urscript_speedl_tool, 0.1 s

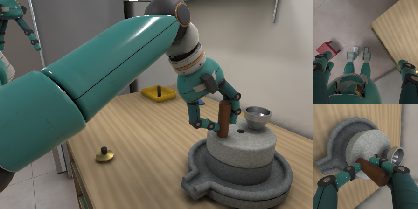R 131 205 408, 49 85 20, 79 -53 30, 16, tips 0 -17 144, 12 14 146, -12 17 147. L -482 86 766, 0 100 0, 99 0 -16, 126, tips 0 75 145, 12 -74 147, -12 -74 147. Base. Camera 357, -1 38 93, 100 2 0

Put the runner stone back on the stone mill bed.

speedl(in_tool([0.002, 0.008, -0.004, 0.54, 0.00, 0.00]), a=5) # right
rq_move(253) # right
set_thumb([0.000, -0.140, 0.060]) # right
set_index([0.000, 0.100, 0.050]) # right
set_middle([0.000, 0.110, 0.050]) # right
speedl(in_tool([0.000, 0.000, 0.000, 0.00, 0.00, 0.00]), a=5) # left
rq_move(0) # left
set_thumb([0.000, 0.000, 0.000]) # left
set_index([0.000, 0.000, 0.000]) # left
set_middle([0.000, 0.000, 0.000]) # left
set_base([0.000, 0.000, 0.00])
